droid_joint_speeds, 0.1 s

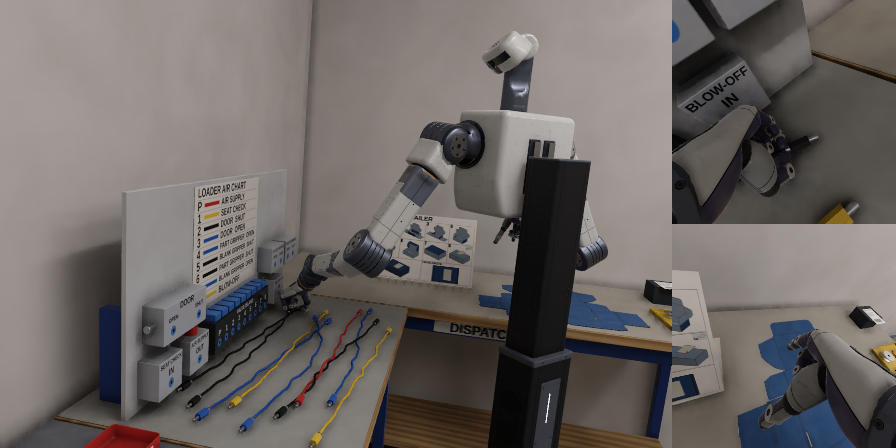R joints -16 23 18 130 -5 -93 83, 391 -460 228, 36 4 -93, 10 -99 0, 72, tips 15 -12 123, 15 105 124, 6 43 74, -10 40 66, -22 39 60. L joints 5 33 -21 76 16 -35 54, 538 351 -4, 13 -24 -96, -89 -45 0, 0, tips 17 -36 106, 19 -52 108, 7 -44 67, -10 -40 61, -21 -40 55. Torso joints 937. Base. Camera -927 1199 574, 82 -55 -16, -54 -84 7

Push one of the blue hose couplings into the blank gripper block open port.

[0.00, 0.00, 0.00, 0.00, 0.00, 0.00, 0.00, 0.25, 0.000, 0.000, 0.000, 0.000, 0.000, 0.000, 0.000, 0.000, 0.000, 0.000, 0.000, 0.000, 0.000, 0.000, 0.000, 0.00, 0.00, 0.00, 0.00, 0.00, 0.00, 0.00, 1.00, 0.000, 0.000, 0.000, 0.000, 0.000, 0.000, 0.000, 0.000, 0.000, 0.000, -0.010, -0.013, 0.000, 0.000, 0.000, 0.000, 0.000, 0.000, 0.00]
